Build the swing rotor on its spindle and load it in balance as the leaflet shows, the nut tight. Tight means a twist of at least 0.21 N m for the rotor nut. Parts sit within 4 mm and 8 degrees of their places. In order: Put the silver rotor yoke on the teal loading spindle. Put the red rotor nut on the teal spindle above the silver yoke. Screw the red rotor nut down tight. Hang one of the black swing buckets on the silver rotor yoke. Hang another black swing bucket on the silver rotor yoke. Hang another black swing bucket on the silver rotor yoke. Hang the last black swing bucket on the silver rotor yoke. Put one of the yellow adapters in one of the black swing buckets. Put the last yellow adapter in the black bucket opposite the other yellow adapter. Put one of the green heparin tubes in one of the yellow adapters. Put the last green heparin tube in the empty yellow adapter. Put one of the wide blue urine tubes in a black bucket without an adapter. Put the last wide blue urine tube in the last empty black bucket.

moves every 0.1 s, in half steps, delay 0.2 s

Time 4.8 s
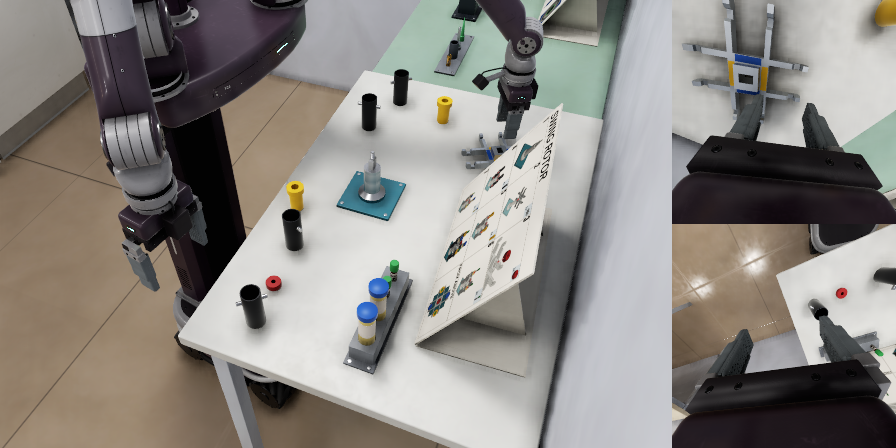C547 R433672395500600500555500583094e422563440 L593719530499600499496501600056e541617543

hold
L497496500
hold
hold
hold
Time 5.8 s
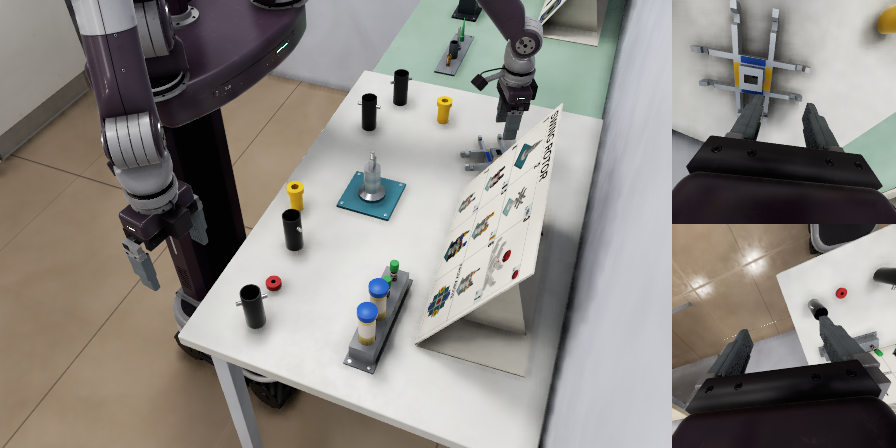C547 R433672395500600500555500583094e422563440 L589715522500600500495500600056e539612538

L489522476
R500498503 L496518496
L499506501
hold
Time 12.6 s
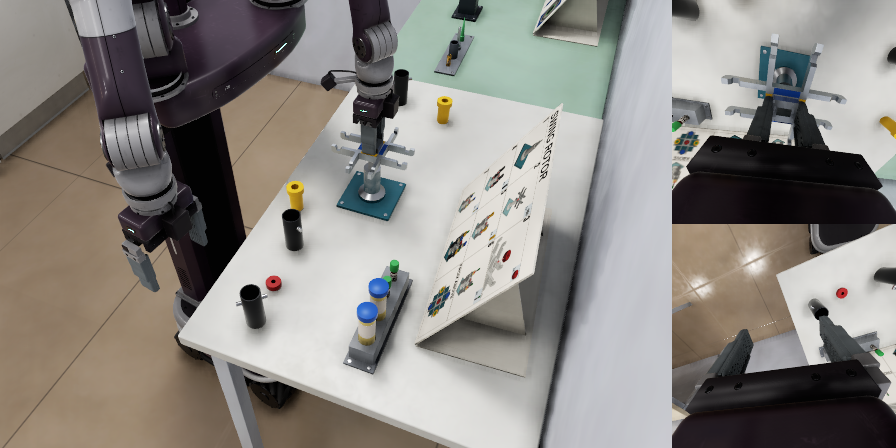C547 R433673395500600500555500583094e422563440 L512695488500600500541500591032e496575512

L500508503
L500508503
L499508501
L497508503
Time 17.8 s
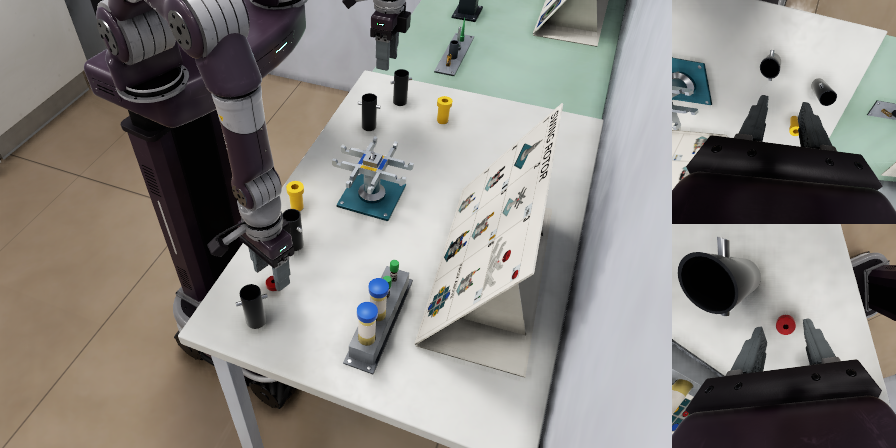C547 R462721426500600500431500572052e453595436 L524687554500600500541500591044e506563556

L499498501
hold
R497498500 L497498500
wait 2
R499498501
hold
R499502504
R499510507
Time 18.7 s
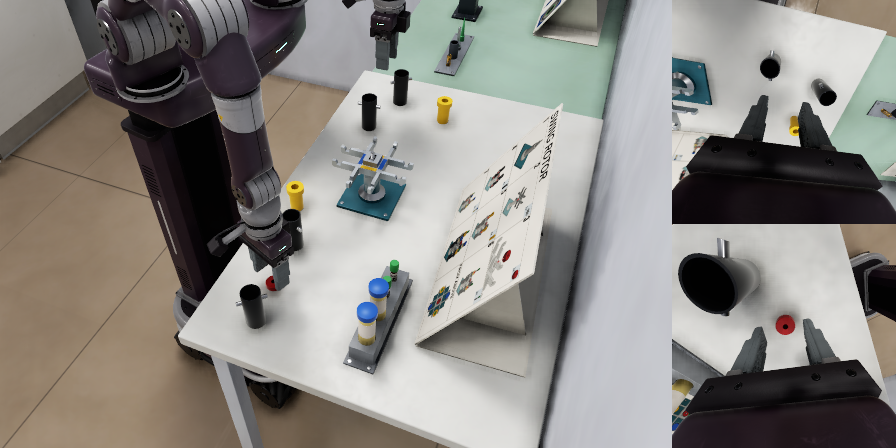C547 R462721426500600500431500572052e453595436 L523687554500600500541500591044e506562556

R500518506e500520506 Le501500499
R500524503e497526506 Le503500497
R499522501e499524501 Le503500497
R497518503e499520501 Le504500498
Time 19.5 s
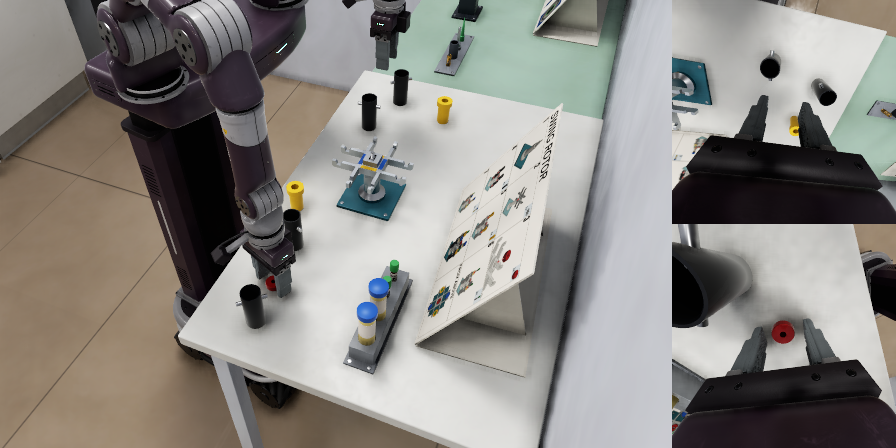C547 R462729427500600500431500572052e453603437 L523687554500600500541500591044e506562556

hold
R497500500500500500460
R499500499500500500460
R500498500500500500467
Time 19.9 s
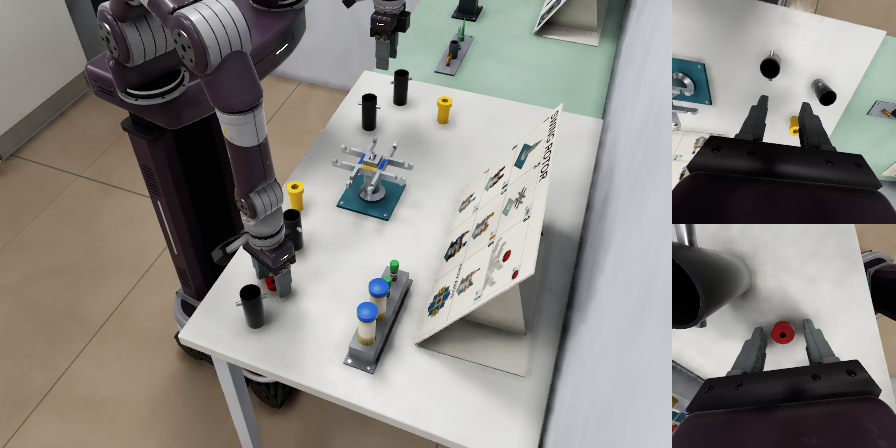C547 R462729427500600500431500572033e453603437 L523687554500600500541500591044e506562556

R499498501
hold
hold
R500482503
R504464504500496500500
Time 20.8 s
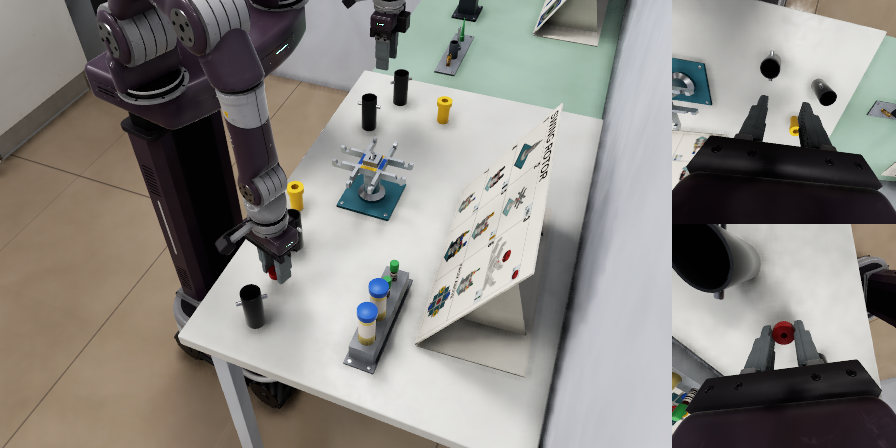C547 R467719430500600499422501562030e454594442 L523687554500600500541500591044e506562556

R561460534501450499500
R560466538501448499500
R557468541501448499500
R556470543501448499500
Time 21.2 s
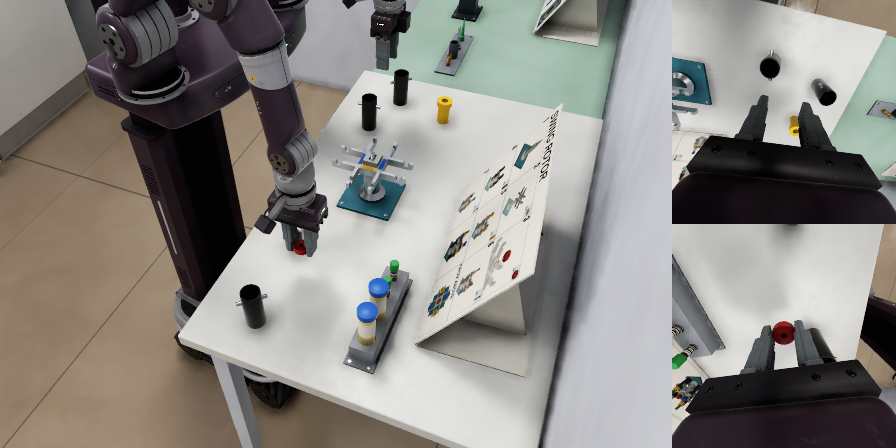C547 R480710437500600499405500530030e459588451 L524687554500600500541500591044e506562556

R553470546503448500500
R549470547501448501500
R546472550500446500500
R545474552501446499500
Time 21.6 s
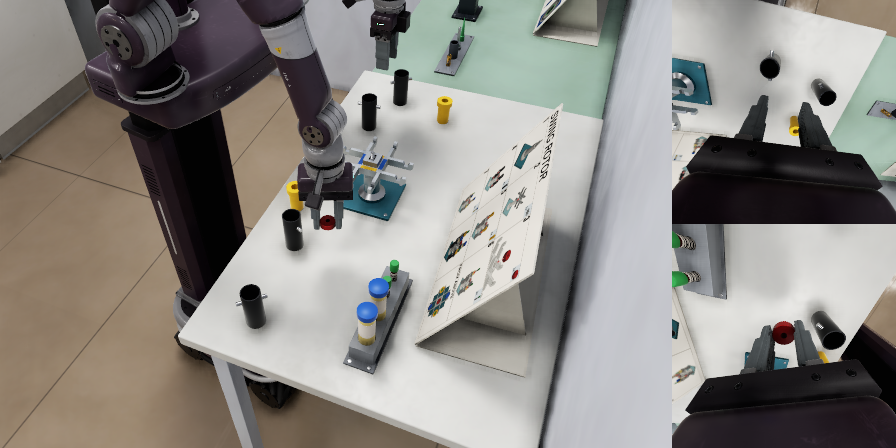C547 R492704446499600499400499491030e463584460 L524687554500600500541500591044e506562556

R542474557503448500500
R541472559501448499500
R537472561501448499500
R531472561503448500500
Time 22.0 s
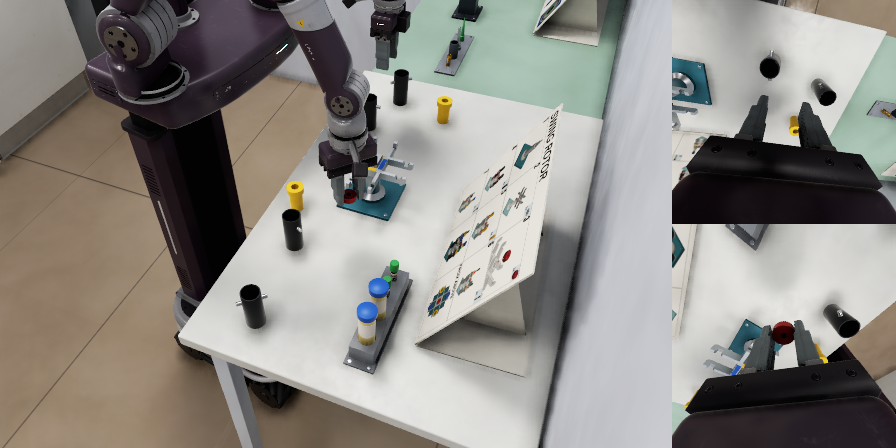C547 R502698459500600499412500452030e466581468 L524687554500600500541500591044e506562556

R527474562503448500500
R526476567501446499500
R523480570500448500500
R520486570500450500500
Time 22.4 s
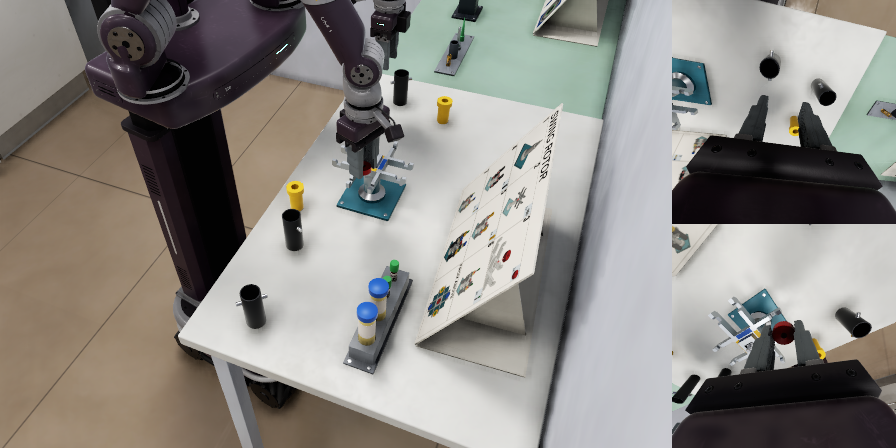C547 R508692472500600500438500422030e467579477 L524687554500600500541500591044e506562556

R516498563503454500500
R512510552503464500500
R507516531501478499500
R502518515501488499500
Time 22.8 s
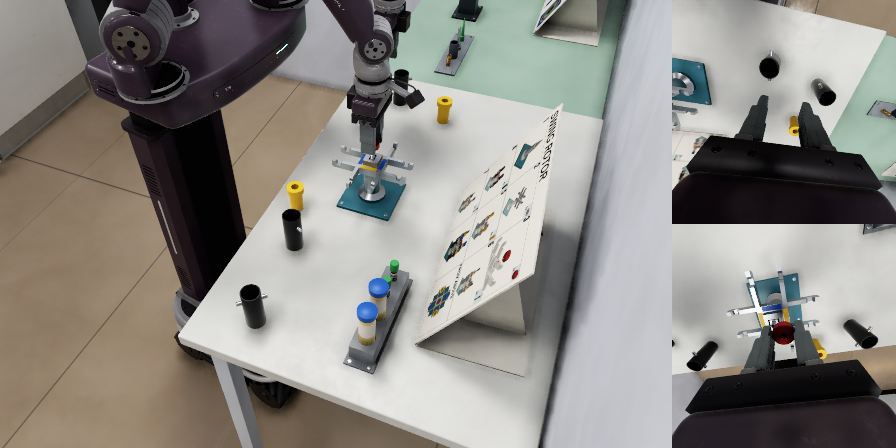C547 R512692486500600500467499406030e469580484 L524687555500600500541500591044e506562556

R499512504
hold
hold
R497498500
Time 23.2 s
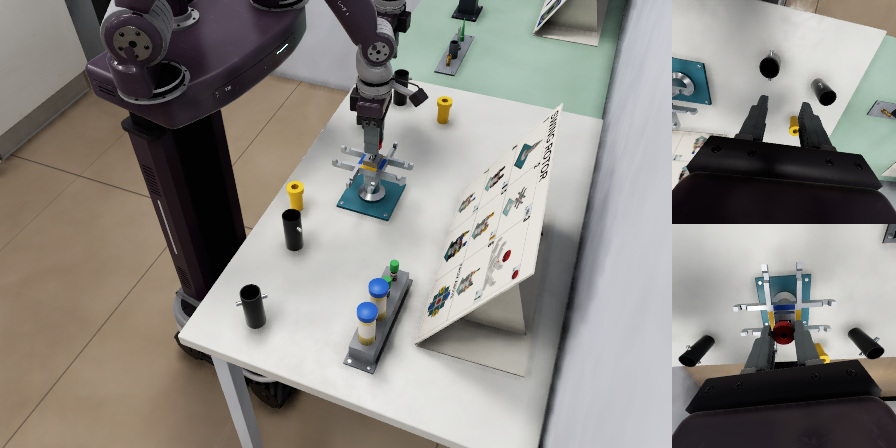C547 R513695488500600500472500404030e470582485 L524687554500600500541500591044e506562556

hold
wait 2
R496500499
R493504499
R493506499
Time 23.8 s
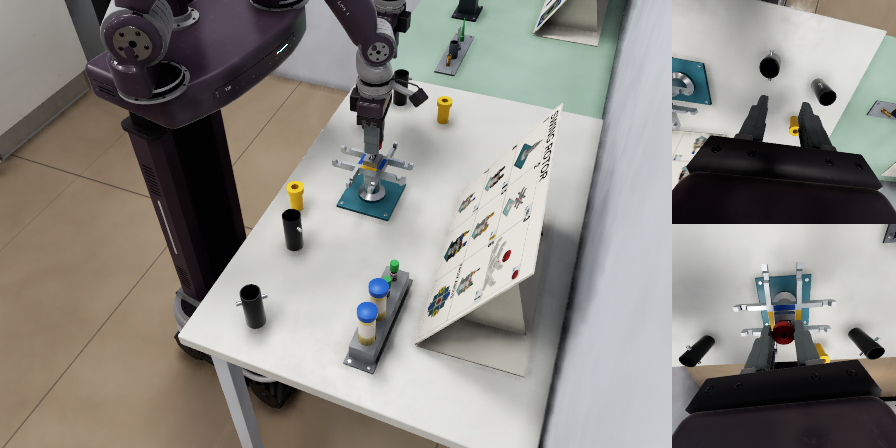C547 R513695488500600500472500404030e470582485 L524687554500600500541501591044e506562556

R494506500
R496508499
R497508500
R497508500500500500500
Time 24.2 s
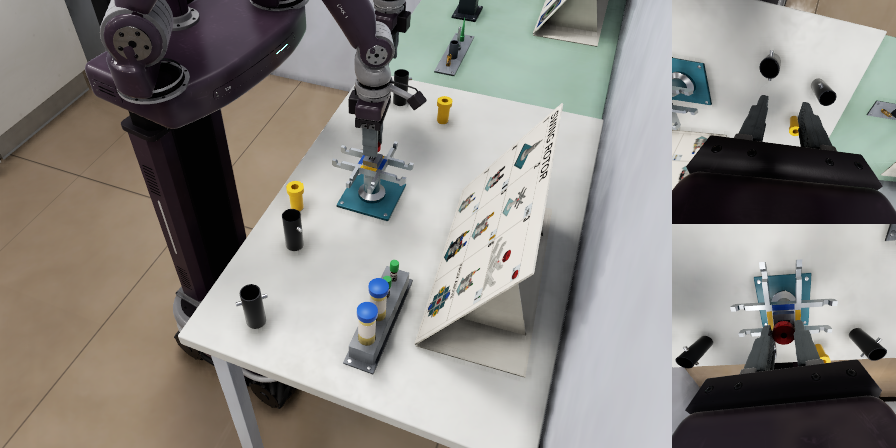C547 R512697488500600500472500404030e471583485 L524687554500600500541501591044e506562556

R497508500
R497506500
R499506499
R499504499
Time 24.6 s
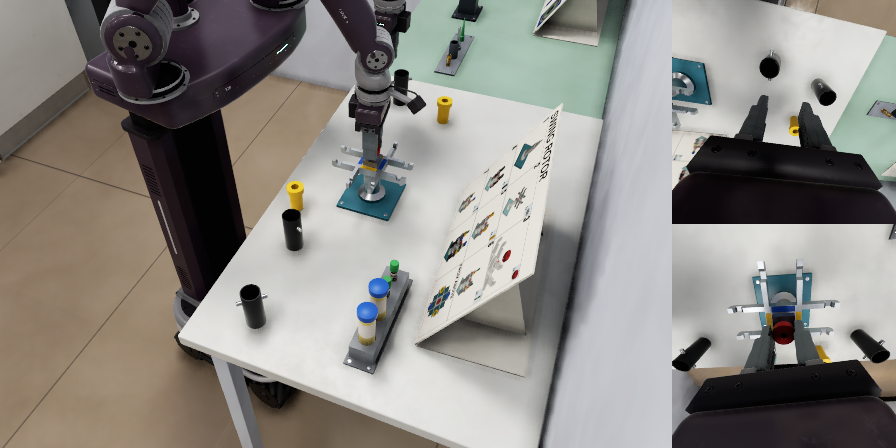C547 R512699488500600500472500404030e471585485 L524687554500600500541501591044e506562556

hold
hold
R499500499500544500500
R499500499500588500500 L499498499
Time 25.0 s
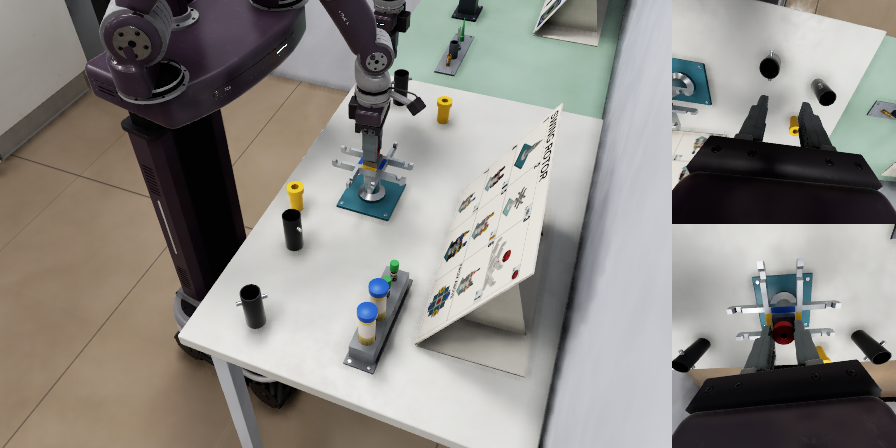C547 R512699488500600500472500404030e472585485 L524687554500600500541501591044e506562556

R499500499500604500500
R500500500500606500500
R500500500500604500500
R500500500500604500500
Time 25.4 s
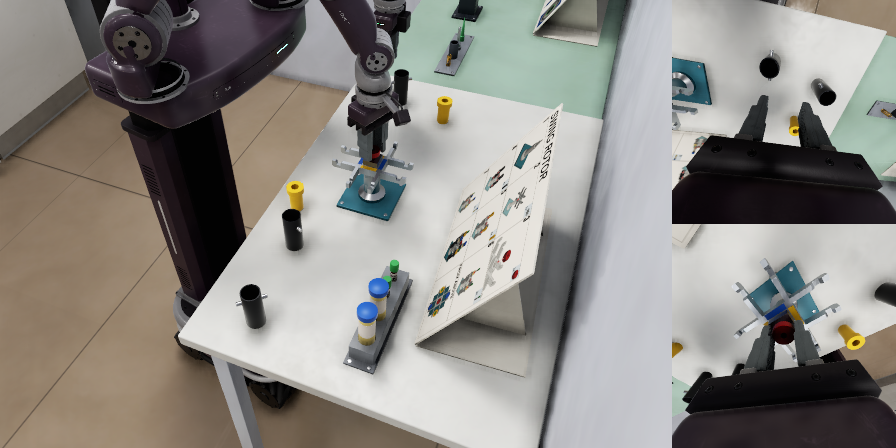C547 R512699488500600500415500447030e472585485 L524687554500600500541501591044e506562556

R500500497500606500500
R500500497500606500500
R500500497500604500500
R500500497500604500500
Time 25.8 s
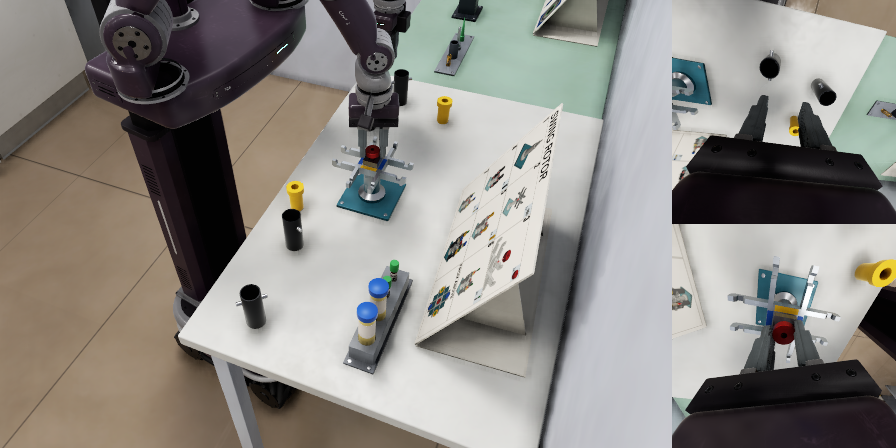C547 R512699488500600500403500524030e472585485 L524687555500600500541501591044e506562556

R500500497500606500500
R500502497500606500500
R500502497500604500500
R500502497500604500500
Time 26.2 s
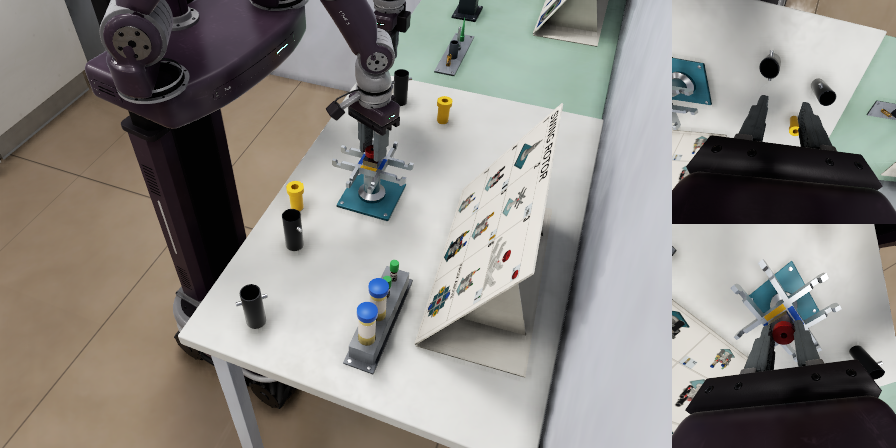C547 R513699488500600500457500591030e472585485 L524687554500600500541501591044e506562556

R500502497500606500500
R500502497500604500500
R500502497500606500500
R499502499500604500500
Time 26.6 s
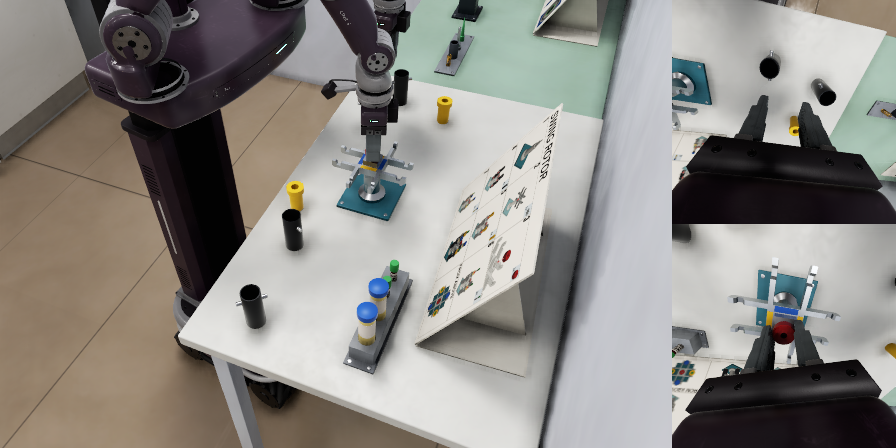C547 R513699488500600500535500594030e472585485 L524687554500600500541501591044e506562556

R499502499499604499500
R497502497499606499500
R497502497500606500500
R497502497500604500500
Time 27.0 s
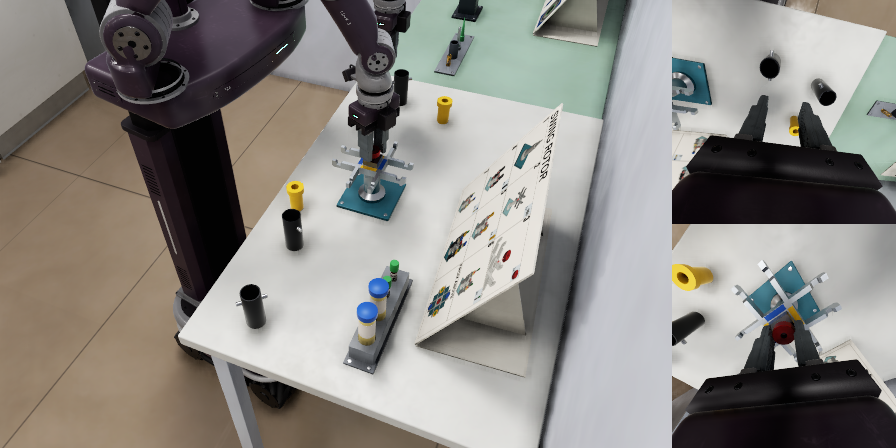C547 R512700488500600500587500549030e472585485 L524687554500600500541501591044e506562556

R497502497500606500500
R497502497499606499500
R499502499499606499500
R499502499500604500500
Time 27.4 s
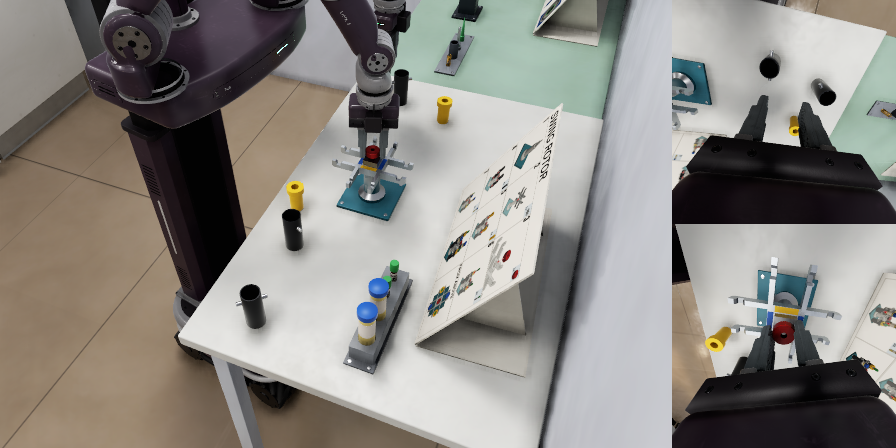C547 R512700488499600500596500472030e473585485 L524687554500600500541501591044e506562556

R499502499501604499500
R499502499499600499500
R499502499499570499500
R499502499500530500515
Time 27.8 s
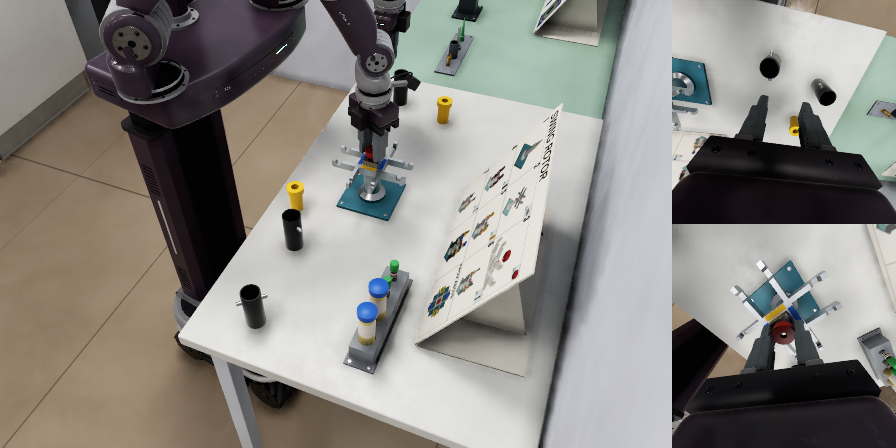C547 R512700488500600500549500413030e473585485 L524687554500600500541501591044e506562556

R499502499500470500510
R499502499500420500500
R499498499500398500500
R497496500501394499500
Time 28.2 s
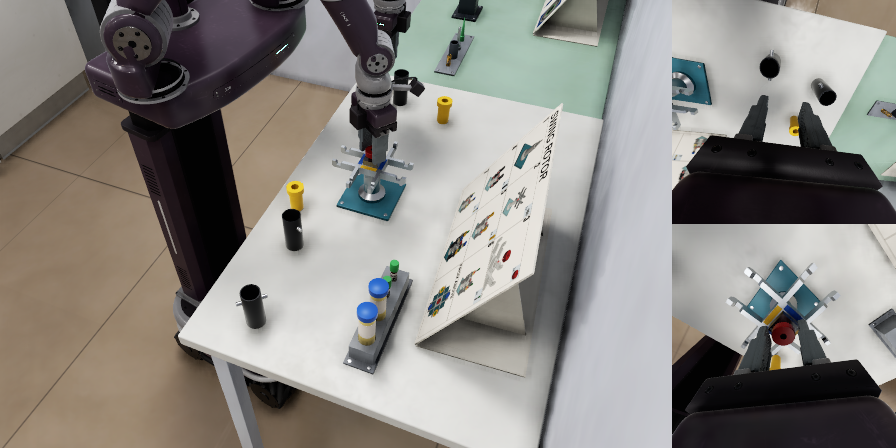C547 R512700488499600500563500422040e473586485 L524687554500600500541501591044e506562556

R496496502501394499500
R497498500500394500500
R499500499500394500500
R500500500500394500500
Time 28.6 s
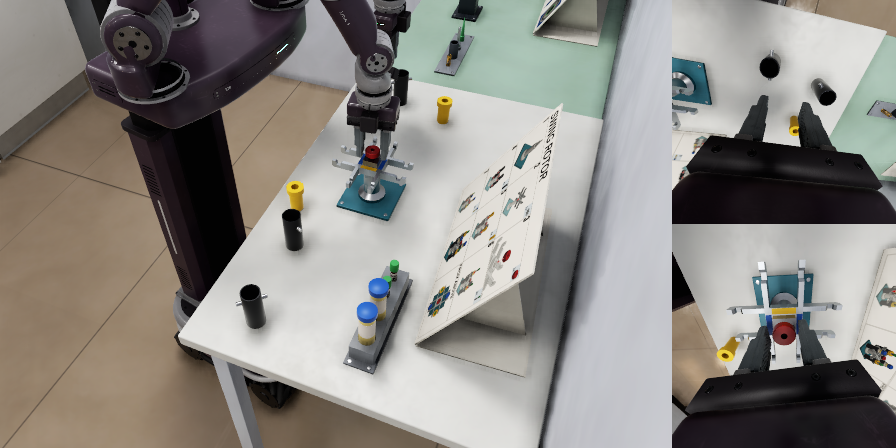C547 R512700488500600500600500493040e473585485 L524687554500600500541501591044e506562556

R497498500500396500500
R497498500500396500500
R497498500500394500500
R497498500500394500500
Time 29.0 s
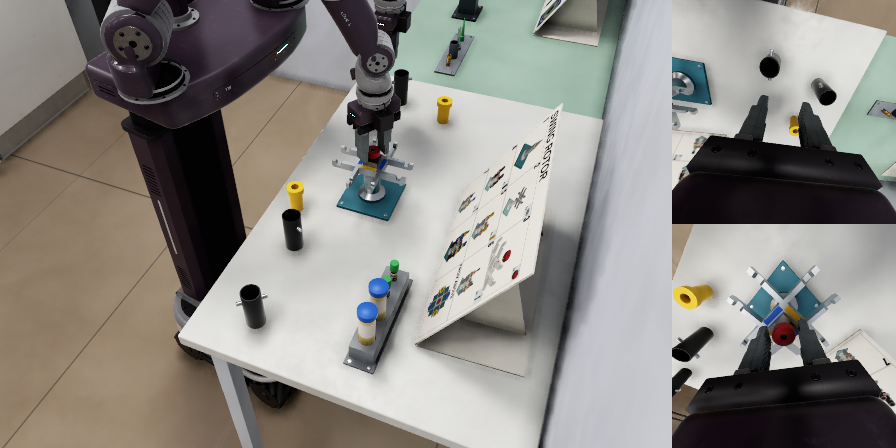C547 R512700488500600500574500567040e473585486 L524687554500600500541501591044e506562556

R497498497500394500500
R499498499500394500500
R497498500500394500500
R496498499500394500500
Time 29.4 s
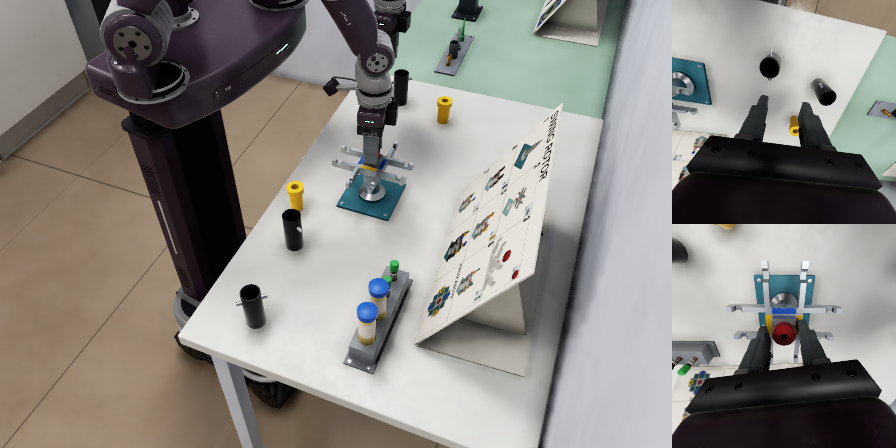C547 R513700488500600500501500600040e473585486 L524687554500600500541501591044e506562556

R496498499500394500500
R497498500500394500500
R497500500500394500500
R497500500500394500500
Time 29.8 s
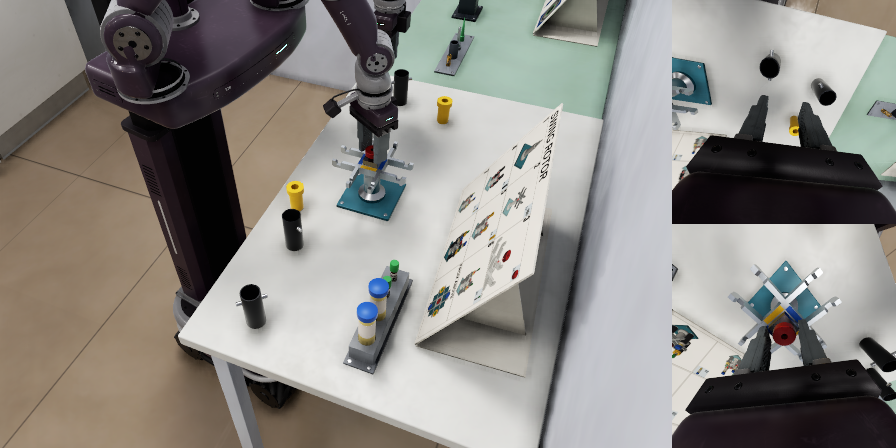C547 R512700488500600500428500570040e473585485 L524687554500600500541501591044e506562556

R497498500500394500500
R497498500500394500500
R497498497500394500500
R497498497500394500500
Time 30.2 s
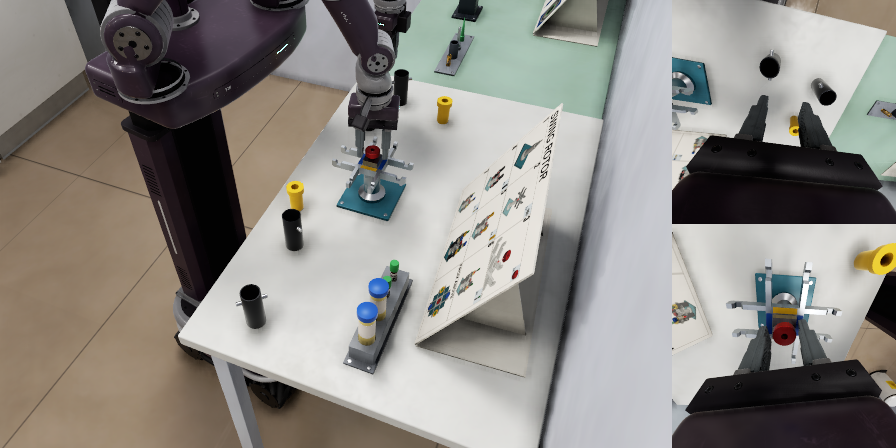C547 R513700488500600500400500496040e473585486 L524687554500600500541501591044e506562556

R497500500500394500500
R497500500500394500500
R499498499501394499500
R499498499501402499500
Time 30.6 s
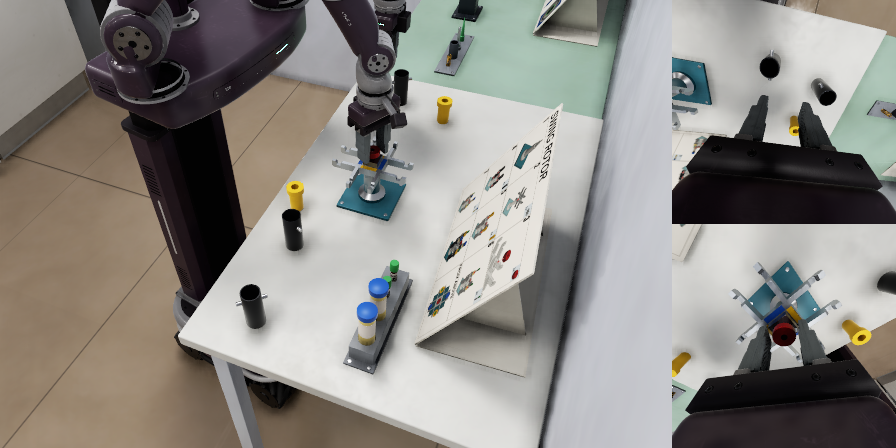C547 R513700488499600500435499424040e473585486 L524687554500600500541501591044e506562556

R499498499500440500500
R497498500500480500500
hold
hold
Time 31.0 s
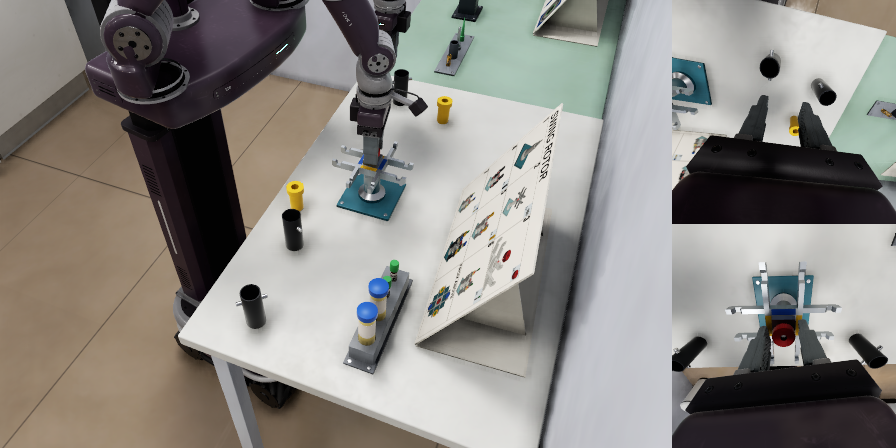C547 R513700488499600500477500403040e473585485 L524687554500600500541501591044e506562556

hold
hold
R497498497
hold
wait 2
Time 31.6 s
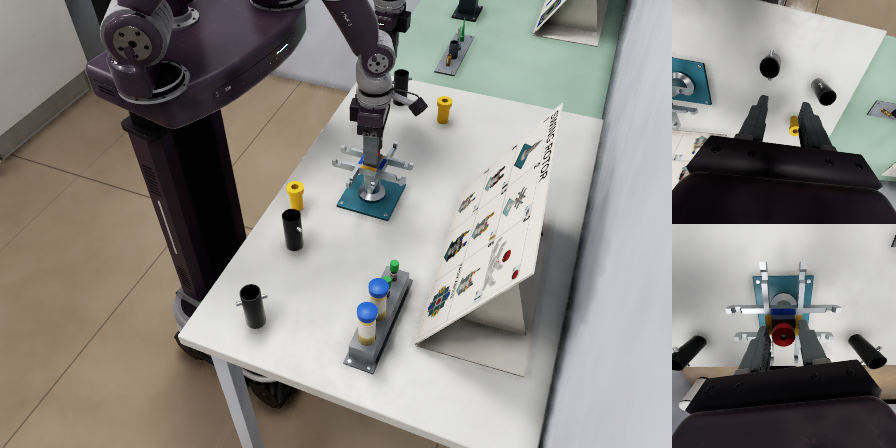C547 R513700487499600500476500403040e473585485 L524687554500600500541501591044e506562556

R497498500500506500460
R496496499500520500500
R496498499500554497500
R496498499499586499500
R496498499500600500500
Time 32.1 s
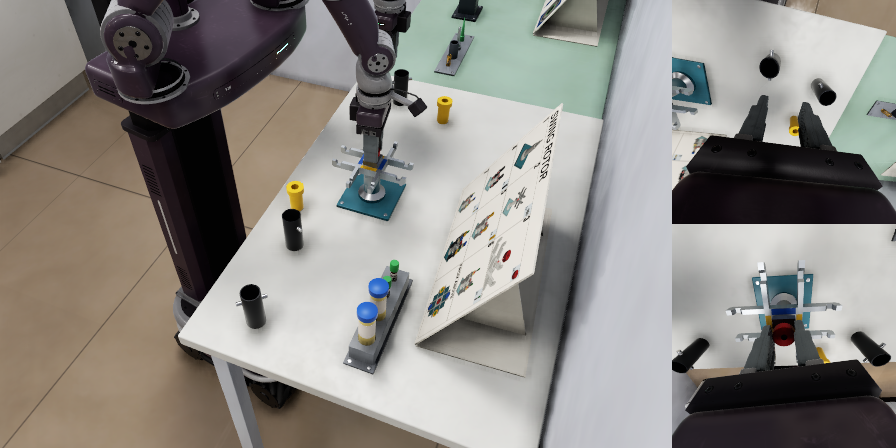C547 R513700488500600500465500406030e473585485 L524687555500600500541501591044e506562556

R496498499500604500500
R496498499500604500500
R496498499500602500500
R496498499500604500500
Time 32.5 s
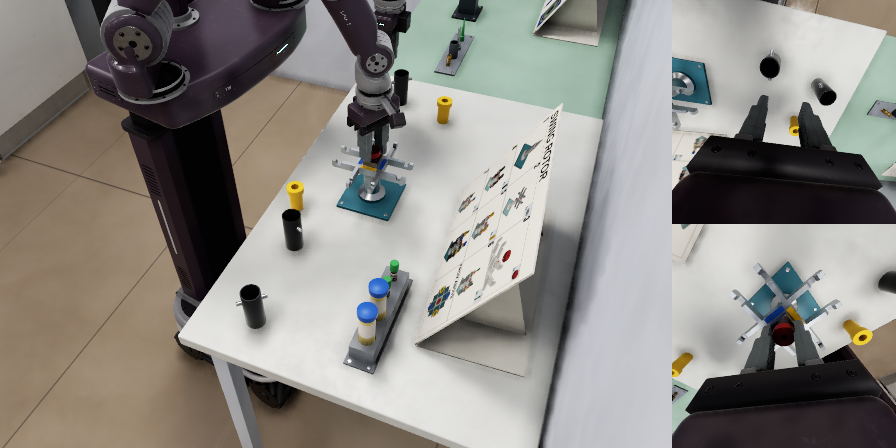C547 R512700488500600500410500457030e473585485 L524687554500600500541501591044e506562556

R497498497500604500500
R497498500500602500500
R497498500500604500500
R497498500501604499500
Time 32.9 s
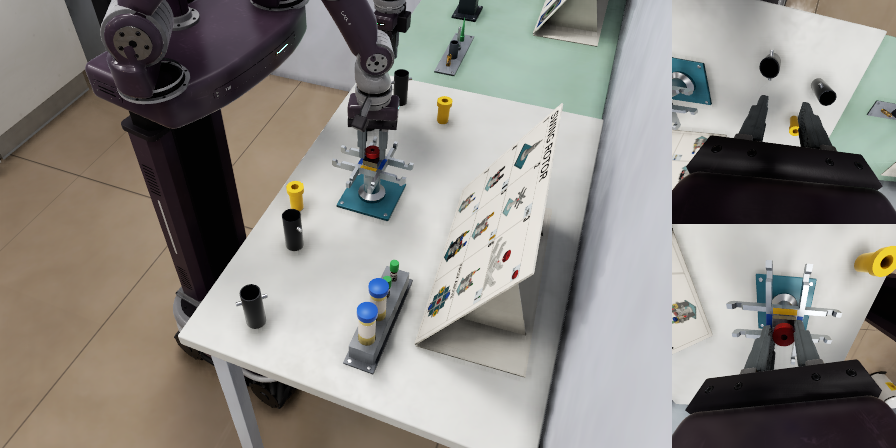C547 R512700488500600500406500534030e473585486 L524687554500600500541501591044e506562556

R497498500501604499500
R499498499500604500500
R499498499500602500500
R499498499501604499500
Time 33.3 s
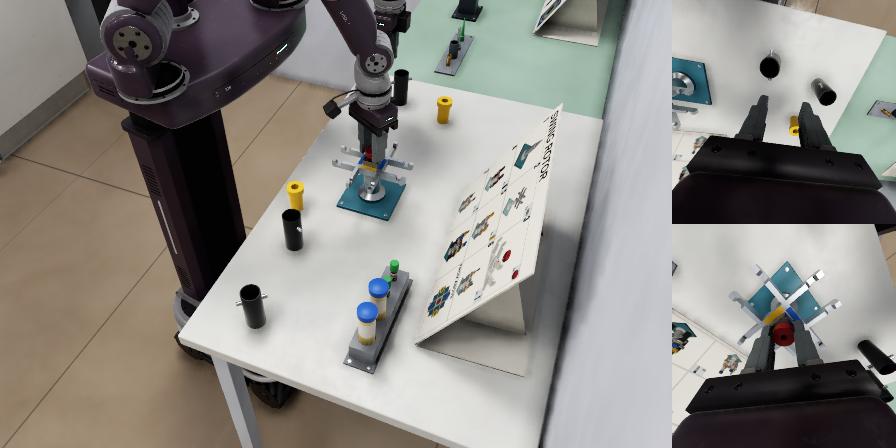C547 R512700488500600500459500591030e473585486 L524687554500600500541501591044e506562556

R499498499501604499500
R499498499500604500500
R499498499500602500500
R499498499500604500500
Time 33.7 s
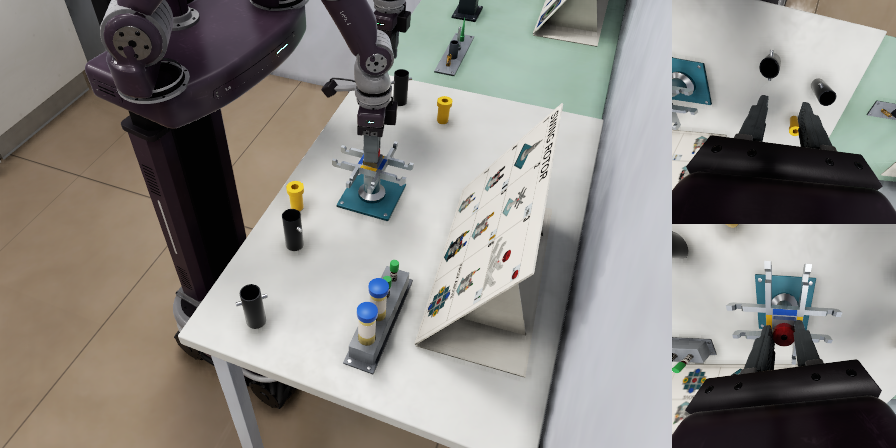C547 R512700488500600500536500593030e473585486 L524687554500600500541501591044e506562556

R499498499499604499500
R499498499499604499500
R497500497501604499500
R497498497501602499500
